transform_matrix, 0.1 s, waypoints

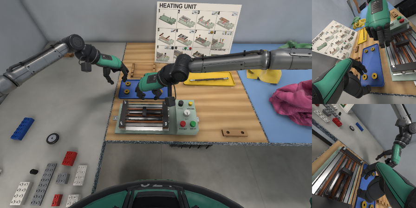R 461 27 892, 20 -1 -98, 17 98 2, 36, tips 15 21 124, 24 72 125, 7 72 125, -10 41 62, -22 40 56. L 553 172 896, -1 0 -100, -41 91 0, 38, tips 15 -21 125, 23 -73 126, 6 -73 125, -10 -40 66, -21 -39 60. Base. Head 0 52. Camera 98 0 1363, 57 0 -82, 0 -100 0
right matrix: -0.965 0.175 0.195 0.461 0.176 0.984 -0.014 0.027 -0.194 0.021 -0.981 0.892; gripper: 0.036; thumb: 0.015 0.021 0.124; index: 0.024 0.072 0.125; middle: 0.007 0.072 0.125; ring: -0.010 0.041 0.062; little: -0.022 0.040 0.056
left matrix: -0.912 -0.411 -0.011 0.553 -0.411 0.912 -0.001 0.172 0.010 0.004 -1.000 0.896; gripper: 0.038; thumb: 0.015 -0.021 0.125; index: 0.023 -0.073 0.126; middle: 0.006 -0.073 0.125; ring: -0.010 -0.040 0.066; little: -0.021 -0.039 0.060
base: 0.000 0.000 0.000
head: -0.001 0.908

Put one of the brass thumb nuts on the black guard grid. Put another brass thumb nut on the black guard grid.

right matrix: -0.942 0.316 0.115 0.512 0.316 0.949 -0.020 0.007 -0.115 0.018 -0.993 0.892; gripper: 0.037; thumb: 0.016 0.020 0.124; index: 0.024 0.073 0.125; middle: 0.007 0.073 0.125; ring: -0.010 0.041 0.064; little: -0.021 0.039 0.057
left matrix: -0.889 -0.459 -0.002 0.578 -0.459 0.889 0.000 0.154 0.002 0.001 -1.000 0.890; thumb: 0.015 -0.021 0.124; middle: 0.006 -0.074 0.125
head: -0.002 0.901
